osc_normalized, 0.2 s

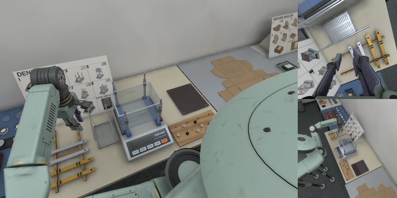R 652 178 985, -1 -1 -100, -76 65 0, 30. Base. Camera 207 156 1542, 51 -40 -76, -60 -80 1

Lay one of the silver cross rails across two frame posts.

[0.047, 0.246, -0.192, 0.005, -0.008, 0.348, 0.50, 0.000, 0.000, 0.000]
